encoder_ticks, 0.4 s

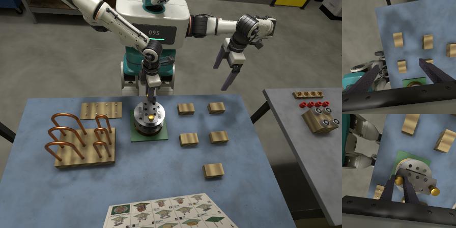R joints 138 9 -124 106 135 -62 149, 368 -23 184, 0 0 -100, 98 21 0, 26. L joints 130 69 -96 119 118 -109 -34, 330 308 281, 0 0 -100, 100 4 0, 128. Torso joints 326. Base. Camera 898 -77 872, -52 18 -84, 11 98 15
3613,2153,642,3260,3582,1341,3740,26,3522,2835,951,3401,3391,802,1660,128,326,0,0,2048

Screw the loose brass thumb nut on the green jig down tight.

3614,2153,642,3261,3579,1343,3742,37,3522,2835,951,3401,3391,803,1660,128,326,0,0,2048
